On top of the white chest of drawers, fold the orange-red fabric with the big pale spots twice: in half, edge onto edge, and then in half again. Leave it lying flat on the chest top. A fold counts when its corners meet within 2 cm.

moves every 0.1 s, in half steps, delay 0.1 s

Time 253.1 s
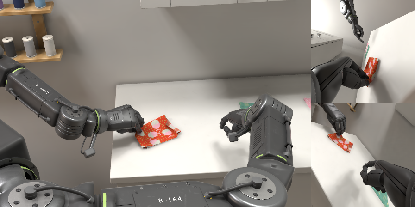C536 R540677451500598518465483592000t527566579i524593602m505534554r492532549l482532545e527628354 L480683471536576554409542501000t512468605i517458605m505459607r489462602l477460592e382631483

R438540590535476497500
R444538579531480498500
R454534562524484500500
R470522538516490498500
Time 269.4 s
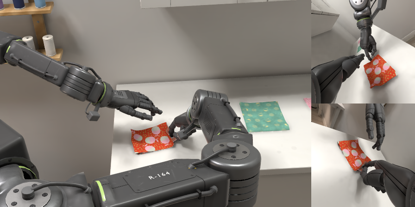C536 R512687458509600502447503585000t527566579i524592601m505534554r492532549l482532545e524624367 L478676468514598514406517471003t546421572i524390591m505422606r487410600l468410582e382619485

Ri499497501 Lt489507502i500509505m500512468r502521455l504534461
Lt494503500i500504502m500501490l505506473
Ri500497502 Lt499502501m500500494l503499493
L500500500498500502500m500499496l501499496
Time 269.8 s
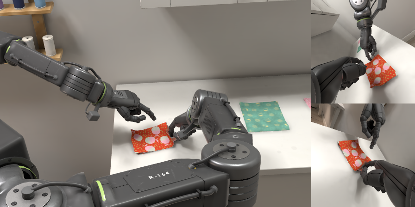C536 R512687458509600502447503585000t527566579i524592601m505534554r492532549l482532545e524624367 L478676468514598514406517471000t528433579i524407602m504467558r492469551l481469549e382619485

R500496498i500497502 L508502503495506507500t500501500r500500499e514484500
R504490499500500500500 L513504508490512515500t500501500e524470500
R514482500510504501500 L518504513487518520500t499500500e533464499
R526476502524510504500i500499500 L520502513485520522500
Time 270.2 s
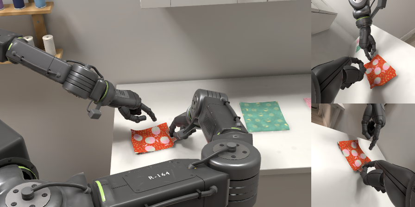C536 R513686458509600502447503585000t527566579i524591603m505534554r492532549l482532545e524624367 L479676469510599511405513473000t528434579i524408602m504466554r492469549l481469546e384617485

R534486501534514505500i500502499 L520502513485520522500
R538496500533516507500 L521500511485518520500
R529504498523512506500i500502499 L515500508490514515500
hold
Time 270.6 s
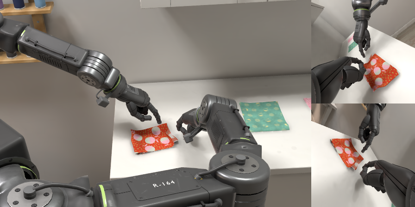C536 R519684459506598519454486588000t527566579i524591602m505534554r492532549l482532545e526627359 L482677471496600501401497485000t527434580i524408602m504466554r492469549l481469546e391611484

R502500500
R498498500502500498500
hold
hold
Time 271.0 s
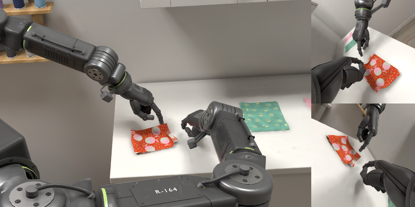C536 R520684460506597522455483588000t527566579i524592602m505534554r492532549l482532545e526628358 L483677472494600499401494487000t527434580i524408602m504466554r492469549l481469546e391611484

R492500487490500499500e501482508 L500506498
R485502478480498497500 L504514501
R480502475472498496500 L504524501
R481506477473498494500 L506528501
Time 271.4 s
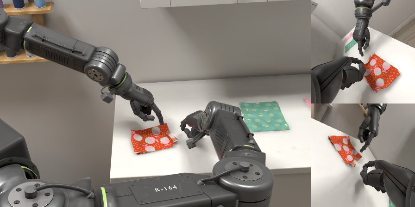C536 R519684458507598518455487588000t527566579i524592602m505534554r492532549l482532545e526625359 L483678472494600499401494487000t527434580i524408602m504466554r492469549l481469546e392611484

R484508485479498495500 L504530501
R487510490 L502528500
R491512493496500499500 L500524500
R493510495 L500518498
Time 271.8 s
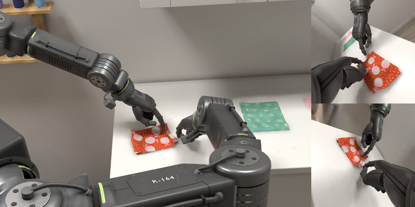C536 R516686455509599505454500589000t527566579i524592602m505534554r492532549l482532545e526622361 L484683472494600499401494487000t527434580i524408602m504466554r492469549l481469546e394614483

L500514498
R496504497 L498508498
hold
hold
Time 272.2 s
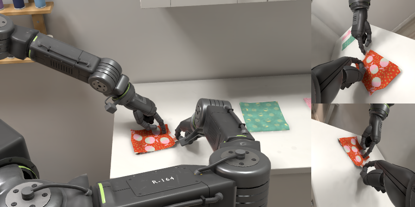C536 R516687454509599505454500589000t527566579i524593602m505534554r492532549l482532545e526623361 L485686472494600499401494487000t527434580i524407602m504466554r492469549l481469546e394616483

hold
Ri501499501 L498500502
L497500504
L495500507
L495500509i500501500
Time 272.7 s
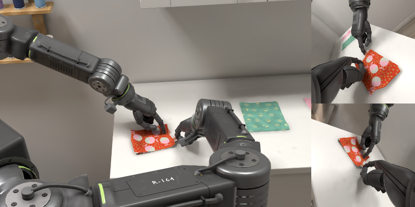C536 R516687454509599506454499589000t527566579i524593602m505534554r492532549l482532545e526623361 L484686472495600499401495487000t527434580i524407602m504466554r492469549l481469546e394616483

Ri501499500 L493500509
L495498509
L495498505
Ri501498501
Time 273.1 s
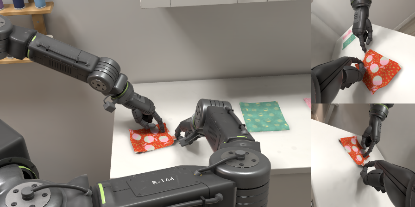C536 R516687454509599506454499589000t527566579i524593602m505534554r492532549l482532545e526623361 L484686474495600499401495487000t527434580i524408602m504466554r492469549l481469546e393616484

Ri501497501
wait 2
Ri501497501 L498500502
L497500504
L497500508
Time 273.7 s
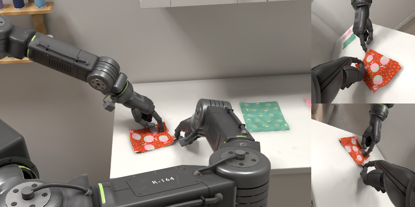C536 R516687454509599506454499589000t527566579i524593602m505534554r492532549l482532545e526623361 L483686475495600499401495487000t527434580i524408602m504466554r492469549l481469546e392616484

Ri501497501 L497498510
L494498511
L495498509
Ri500496501
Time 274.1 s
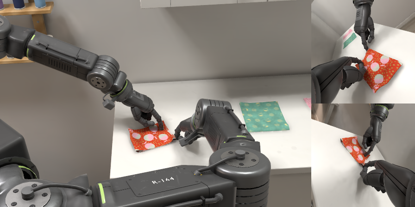C536 R516687454509599506454499589000t527566579i525593602m505534554r492532549l482532545e526623361 L483686477495600499401495487000t527434580i524408602m504466554r492469549l481469546e392616484

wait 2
Ri500496502
hold
R502496498
R502488498
R502476500
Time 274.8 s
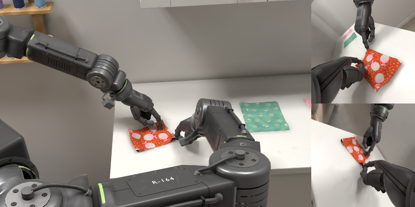C536 R516687454509599505454499589000t527566579i525591602m505534554r492532549l482532545e526623361 L483686477495600499401495487000t527434580i524408602m504466554r492469549l481469546e392616484

R498468502i500499500
R486466500i500503499
R472472498
R462488496
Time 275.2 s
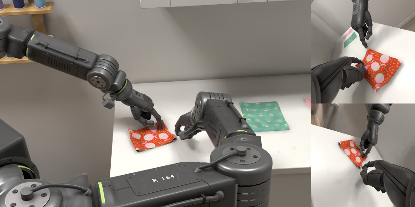C536 R514682455509599505454500589000t527566579i525591603m505534554r492532549l482532545e526620361 L483686477495600499401495487000t527434580i524408602m504466554r492469549l481469546e391616484

R458502494e499492506
R467516493e497498508 Le508494501
R479522493
R493522495
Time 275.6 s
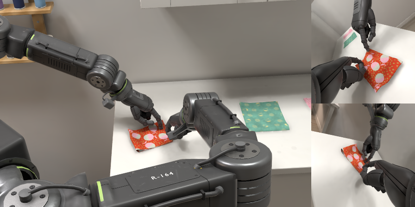C536 R509683454509599505454500589000t527566579i525592602m505534554r492532549l482532545e526619361 L483686477495600499401495487000t527434580i524408602m504466554r492469549l481469546e392616484

R503518494
R511510494
R515504494
R517500494
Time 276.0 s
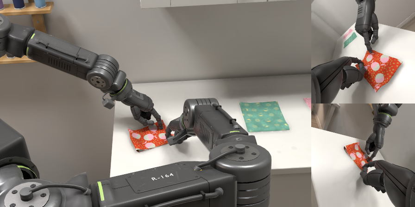C536 R510686453509599505454500589000t527566579i525592602m505534554r492532549l482532545e526620361 L483686477495600499401495487000t527434580i524408602m504466554r492469549l481469546e392615484

R517500494
R513502496 L498500500
R509504497
R504506499
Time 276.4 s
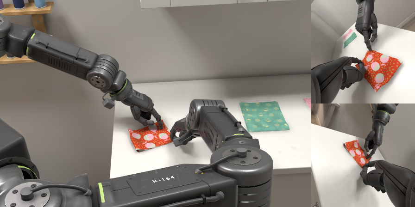C536 R512686453509599505454500589000t527566579i525592602m505534554r492532549l482532545e527621360 L483686477495600499401495487000t527434580i524408602m504466554r492469549l481469546e392615484

R502506498
hold
Li500499500
Ri499500500
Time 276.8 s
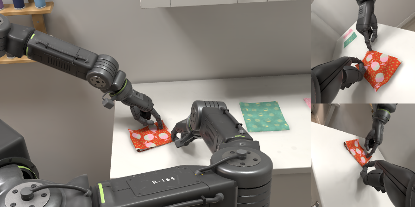C536 R513687453509599505454499589000t527566579i525593602m505534554r492532549l482532545e527622360 L483686477495600499401495487000t527434580i524408602m504466554r492469549l481469546e392615484

hold
R498502500i499499500
L498498498
L498494498i500501500
L496488499
L497486508
Ri500498501 L497490518
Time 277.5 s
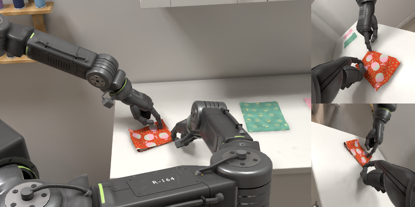C536 R513687453509599505454499589000t527566579i524593601m505534554r492532549l482532545e526622360 L482685477495600499401495487000t527434580i524408602m504466554r492469549l481469546e391614484

L498498526
L496504526
L497510520
Ri500498501 L498514512
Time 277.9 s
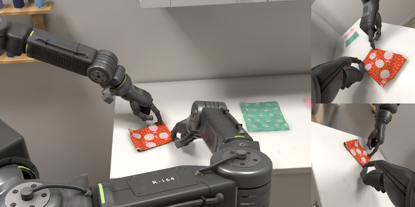C536 R513687453509599505454499589000t527566579i524593602m505534554r492532549l482532545e526622360 L482685481494600499401494487000t527434580i524408602m504466554r492469549l481469546e391615484

hold
L498504500
Ri500498501 L494488497
L485476494
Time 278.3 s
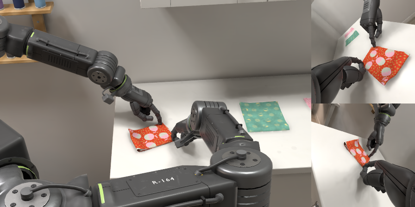C536 R513687453509599506454499589000t527566579i524593602m505534554r492532549l482532545e526622360 L482686483495600499401495487000t527434580i524408602m504466554r492469549l481469546e391615484

Ri500497501 L459468476
L429472459
R498502498 L409486446e420486504
L407502444
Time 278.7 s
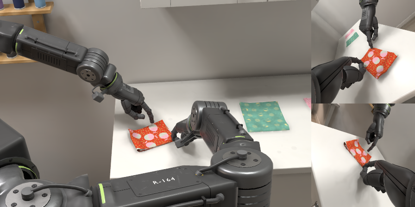C536 R513687453509599506454499589000t527566579i524593602m505534554r492532549l482532545e526622360 L475682479495600500401495487000t527434580i524408602m504466554r492469549l481469546e385613485

L425514459
L449520478
L466520495
L478518501
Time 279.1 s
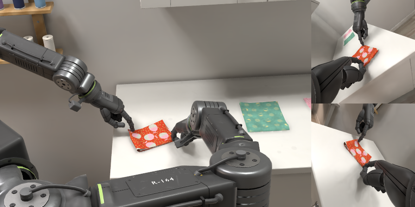C536 R513687453509599506454499589000t527566579i524593602m505534554r492532549l482532545e526622360 L462684473495600500401495487000t527434580i524408602m504466554r492469549l481469546e373613485

L486514502
L492510499
hold
L500500498
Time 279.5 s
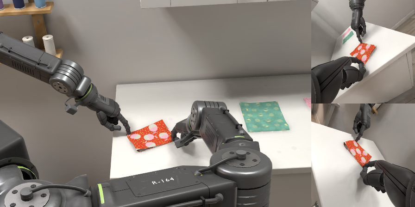C536 R513687453509599506454499589000t527566579i524592602m505534554r492532549l482532545e526622360 L460686473495600499401495487000t527434580i525407601m504466554r492469549l481469546e370615485

L501486492
L504474484
L512476463
L518488446
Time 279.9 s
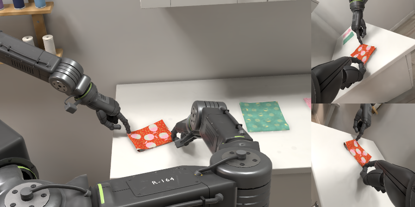C536 R513687453509599506454499589000t527566579i524592602m505534554r492532549l482532545e526622360 L461683471495600499401495487000t527434580i524408602m504466554r492469549l481469546e371614485

Ri500497500 L518506450
L511518467
L504520486
Ri500497501 L501516494
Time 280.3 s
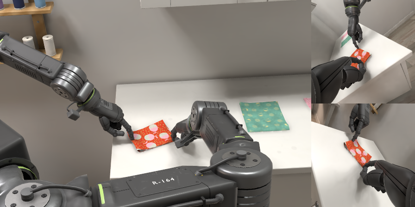C536 R513687453509599505454499589000t527566579i524592601m505534554r492532549l482532545e526622360 L463685465494600499401494487000t527434580i524408602m504466554r492469549l481469546e374615485

L498508498
Ri500497502 L500500498
L501486492e506486501
L505474482
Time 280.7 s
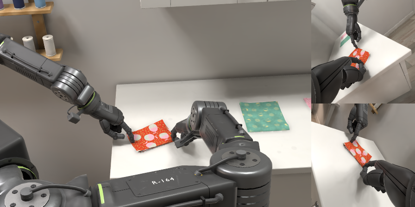C536 R513687453509599505454499589000t527566579i524592602m505534554r492532549l482532545e526622360 L463686464495600499401495487000t527434580i524408602m504466554r492469549l481469546e375617485

L512474463
L518486448
Ri500498501 L517504454
L511516469
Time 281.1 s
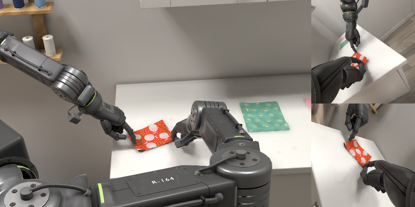C536 R513687453509599506454499589000t527566579i524592602m505534554r492532549l482532545e526622360 L465683458495600499401495487000t527434580i524408602m504466554r492469549l481469546e378615485

L502522486
L499518494
L498512498
L500504498
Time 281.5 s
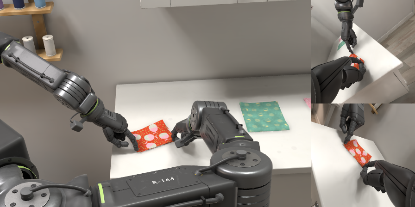C536 R513687453509599506454499589000t527566579i524592602m505534554r492532549l482532545e526622360 L466686456494600499401494487000t527434580i524408602m504466554r492469549l481469546e381617485

L500490500
Ri500498500 L501478504
L510466516
L519464525
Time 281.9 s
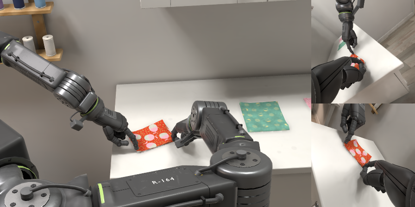C536 R513687453509599506454499589000t527566579i524592602m505534554r492532549l482532545e526622360 L466685456495600499401495487000t527434580i524408602m504466554r492469549l481469546e381617485

Ri500498501 L517472523
hold
hold
Ri500498501
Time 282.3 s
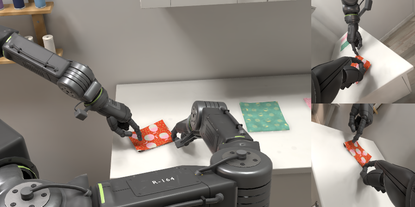C536 R513687453509599506454499589000t527566579i524592602m505534554r492532549l482532545e526622360 L469680460494600499401494487000t527434580i524408602m504466554r492469549l481469546e381614485

hold
L500498500
R498496498 L504496511
R500490498 L511490524
R502482498502500500500e502496502 L514486539e506484499
R506474501508500501500i500501500e503494492 L517482547e507484497
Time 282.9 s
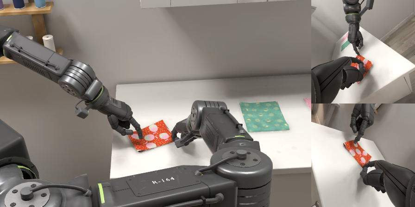C536 R513686453509599505454499589000t527566579i524591603m505534554r492532549l482532545e527621360 L470680462494600499401494487000t527434580i524408602m504466554r492469549l481469546e381613485

R515476510516500502500 L519482551e508484499
R527480522524500504500i500501499 L521480552e510488499
R539494534525502506500 L518484545e508488499
R544502541525502506500 L515486537
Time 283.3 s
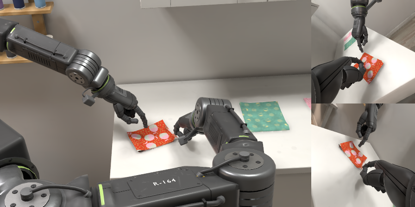C536 R516683456507599515454490588000t527566579i524592602m505534554r492532549l482532545e527623358 L474677471494600499401494487000t527434580i524408602m504466554r492469549l481469546e383610485

R532508529 L509492522
R518504515
hold
R498498500
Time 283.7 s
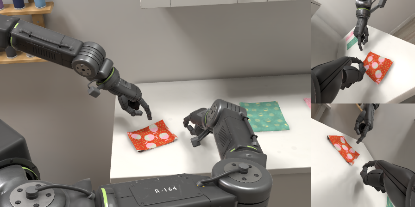C536 R522684461505597523455482587000t527566579i524592602m505534554r492532549l482532545e526628359 L475675475494600499401494487000t527434580i524408602m504466554r492469549l481469546e383609485

hold
R498494498 L496496499
R505472493500502500500 L488478496501498496500
R511446483498504502500 L477456494501496494500
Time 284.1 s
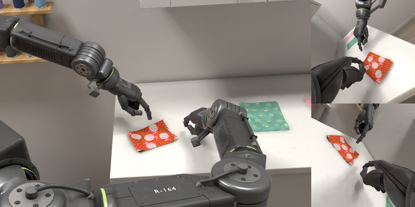C536 R522683461505597523455482587000t527566579i524592602m505534554r492532549l482532545e526628359 L475675475495600499401494487000t527434580i524408602m504466554r492469549l481469546e383609485

R515422464496504501500 L459436490501492490500
R518412444493506503500e519448452 L442428485501492490500
R519414424493506503500e520444432 L424434481502492488500
R517424414493506503500 L416446477502492488500
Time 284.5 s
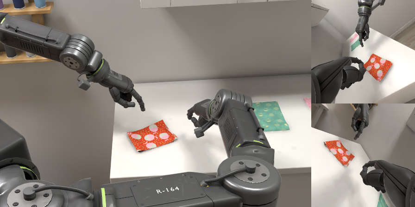C536 R524673456505598521457483589000t527566579i524592602m505534554r492532549l482532545e528622354 L470667474499600500401499484000t527434580i524408602m504466554r492469549l481469546e375607485

R513442415493504503500 L418462480501492490500
R509458427493504503500 L432476482501494492500
R505476452 L455486489501496496500
R504488476 L479494493
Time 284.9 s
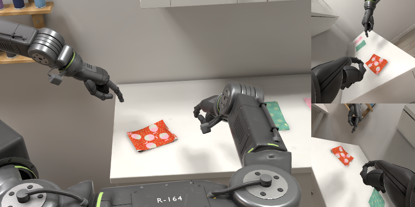C536 R527662442505598518460485591000t527566579i524592602m505534554r492532549l482532545e531614341 L457659471506600502402506479000t527434580i524408602m504466554r492469549l481469546e358606483

R501496492
hold
hold
hold
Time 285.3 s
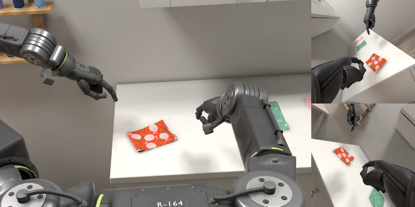C536 R527661440504598517461486591000t527566579i524592602m505534554r492532549l482532545e531614338 L454658470507600501403507478000t527434580i524408602m504466554r492469549l481469546e355606482

hold
hold
hold
hold
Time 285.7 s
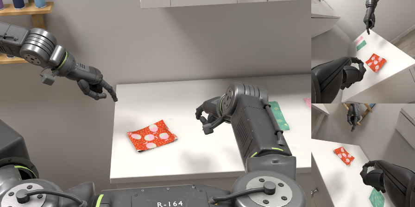C536 R527660439504598517461486591000t527566579i524592602m505534554r492532549l482532545e531614338 L454658470507600501403507478000t527434580i524408602m504466554r492469549l481469546e355606482

hold
hold
hold
hold
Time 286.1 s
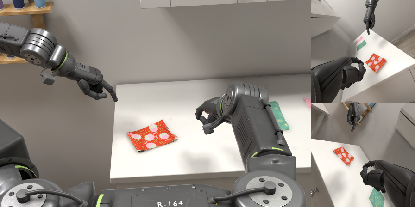C536 R527661439504598517461486591000t527566579i524592602m505534554r492532549l482532545e531614338 L454658470507600501403507478000t527434580i524408602m504466554r492469549l481469546e355606482

done
